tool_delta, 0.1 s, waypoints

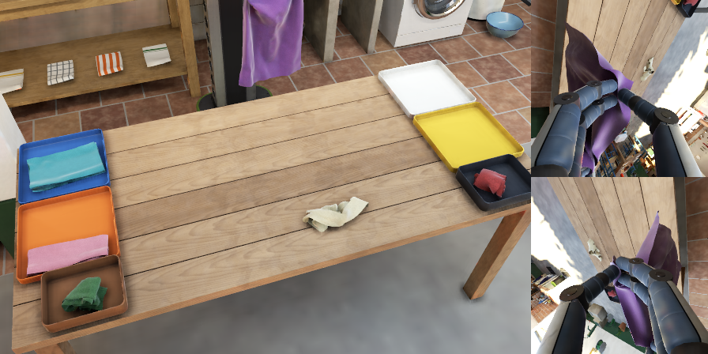R -103 866 1694, 17 84 -52, -1 53 85, 0, tips 0 -9 146, 12 4 148, -12 4 147. L 109 867 1762, 17 85 -50, 50 -51 -70, 0, tips 0 7 145, 12 -12 146, -12 -10 147. Base. Camera 1393, 0 74 67, 100 0 0

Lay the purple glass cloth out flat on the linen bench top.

R500500499499500500501t500511495i500491496m500493497 L500500499502501500499t500492497i500504499m500508497 B499500500
